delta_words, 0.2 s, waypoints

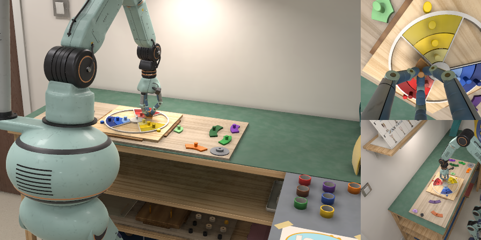R -115 674 1818, 0 100 0, -100 0 6, 7, tips 0 -12 146, 11 6 146, -9 5 145. Base. Camera 734, 1 36 93, 100 -2 0

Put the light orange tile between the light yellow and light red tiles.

R down 6 tipaway 0 close 7t500511494i488490492m511493493
